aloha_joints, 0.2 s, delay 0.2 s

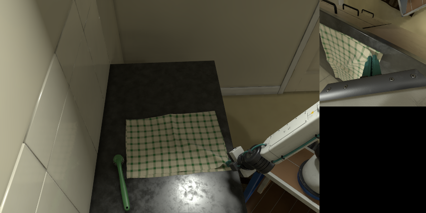R joints 41 4 147 -61 27 25, 454 -343 34, -9 -46 -88, 17 87 -47, 2. Camera 1033 -153 1096, -44 -46 -77, -69 72 -3
[0.721, 0.071, 2.560, -1.066, 0.479, 0.434, 0.02]

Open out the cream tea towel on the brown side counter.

[0.721, 0.092, 2.562, -1.106, 0.467, 0.479, 0.00]
